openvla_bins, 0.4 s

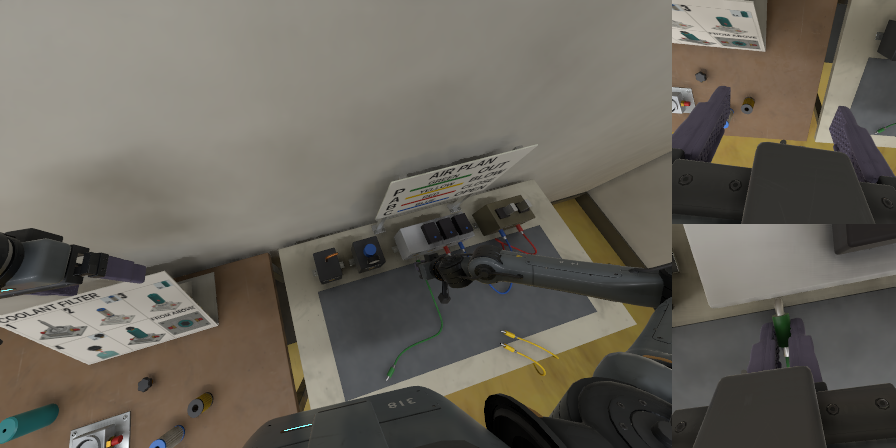R 304 148 802, -8 10 99, 96 -25 10, 14. L -374 90 359, 0 36 93, 98 -17 7, 94. Base. Head -11 69. Camera 857, 0 -36 -93

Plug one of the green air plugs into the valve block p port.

127 121 131 129 128 127 0 128 128 128 128 128 128 255 128 128 128 128 128
